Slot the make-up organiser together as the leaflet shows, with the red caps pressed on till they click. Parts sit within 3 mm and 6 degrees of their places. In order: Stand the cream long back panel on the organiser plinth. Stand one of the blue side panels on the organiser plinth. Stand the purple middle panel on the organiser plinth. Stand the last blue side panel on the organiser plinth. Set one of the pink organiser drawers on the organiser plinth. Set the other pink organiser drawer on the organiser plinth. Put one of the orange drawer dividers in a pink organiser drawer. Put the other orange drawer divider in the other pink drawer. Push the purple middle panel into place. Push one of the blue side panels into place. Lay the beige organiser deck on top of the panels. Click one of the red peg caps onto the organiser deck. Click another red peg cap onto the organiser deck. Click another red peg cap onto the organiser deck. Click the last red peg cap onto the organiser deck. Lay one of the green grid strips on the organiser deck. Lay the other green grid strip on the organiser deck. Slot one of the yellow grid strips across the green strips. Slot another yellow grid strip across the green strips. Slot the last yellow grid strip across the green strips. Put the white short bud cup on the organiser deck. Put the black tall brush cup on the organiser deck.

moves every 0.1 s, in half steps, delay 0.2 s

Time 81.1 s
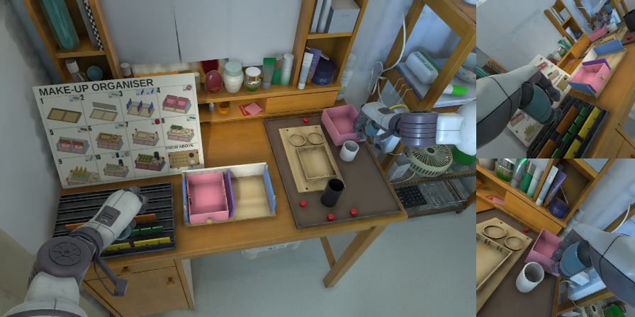C553 R603692427496597523484477596000t521549653i529567655m506569654e720616361 L445681340498591541465538414018t521461653i529423654m505423654e463603195

R455458475500470500500
R458470476500464500500
R455474475498462500500
R455480475498460500500e502474510
R453480475500460502500e500472512
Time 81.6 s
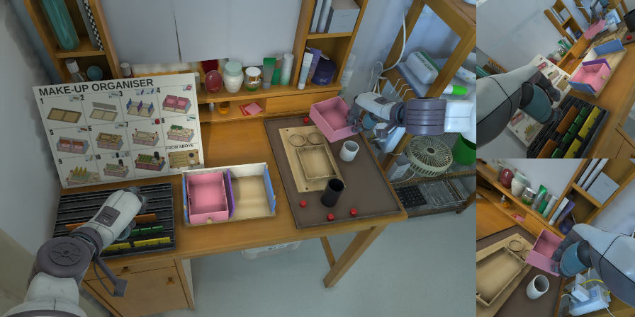C553 R593681421492597521463477590000t521549653i529567655m506569654e720612364 L445681340498591541465538414018t521461653i529423654m505423654e463603195

R453480475500462502500
R453486473498462502500
R451484473498460502500
R451486473498460502500
R451488473500462502500e479466522
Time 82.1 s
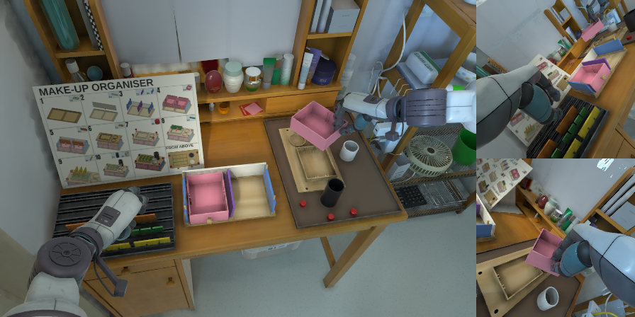C553 R580677414486597517434478572000t521549653i529567655m506569654e718606367 L445681340498591541465538414018t521461653i529423654m505423654e463603195

R451488475500462502500
R451488475498462502500
R451492473498462502500
R449492474498460502500
R449492476498460502500 L502498502
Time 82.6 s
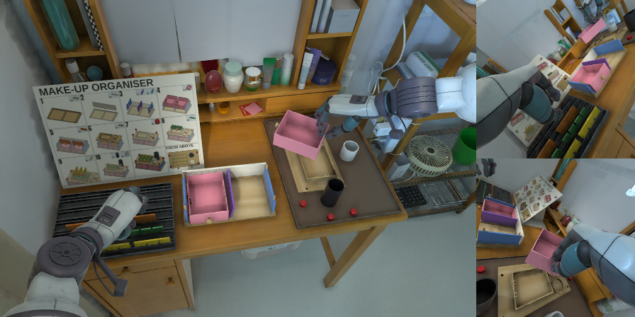C553 R567674406481597511413478544000t521549653i529567655m506569654e712597373 L445681340498591541465537414018t521461653i529423654m505423654e463603195

R449492476498464502500 L513496506500506500500
R454494477498466500500 L526494510498510498500
R461496482500470500500e414396532 L534490513498514498500
R470494493500478500500e434426519 L537488514498514498500
R478500491500484500500e461478508 L539490516495516497500
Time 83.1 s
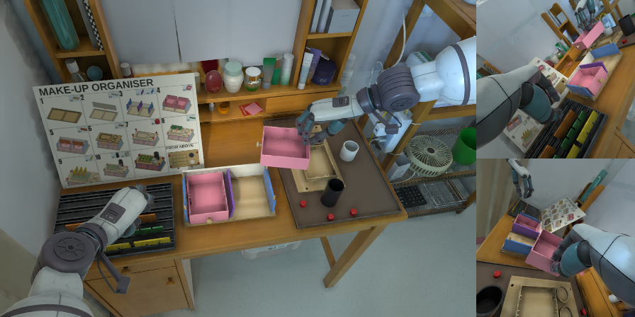C553 R553673398477597503403477510000t521549653i529567655m506569654e691573383 L449680342500592540460537416018t521461653i529423654m505423654e463603197

R478496491500484500500e488526500 L539488516495516497500
R471500486500478500500e501572494 L550484520495520497500
R460502480500470500500t504519494i500486495e492594489 L569480527495526497500
R453504475500464502500e476592488 L582478533493532497500
R449504474498462502500 L585476537493534497500
